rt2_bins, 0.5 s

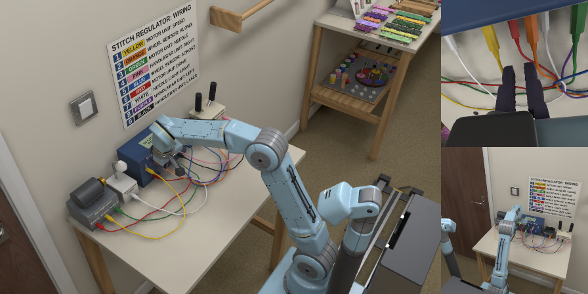R 616 81 947, 22 0 -98, 0 -100 0, 12. Base. Camera -134 749 1939, 44 -59 -67, -80 -59 -1

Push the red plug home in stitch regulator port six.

0 130 129 121 128 128 128 214 128 128 128
